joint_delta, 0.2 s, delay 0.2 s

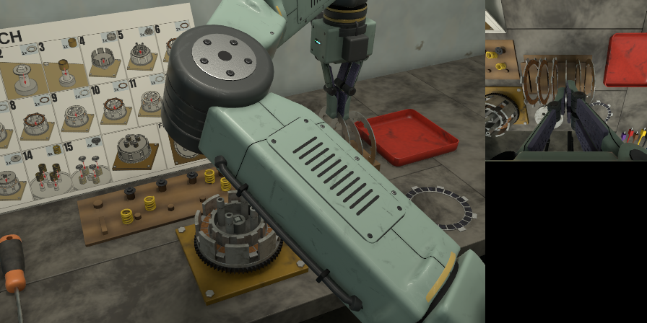R joints -23 113 84 87 67 97 -57, 717 -212 141, 0 0 -100, -16 -99 0, 1. Torso joints 565. Base. Camera 167 286 538, 71 -41 -57, -51 -86 -3

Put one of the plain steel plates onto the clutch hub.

R501540460445462548522499 B500500500
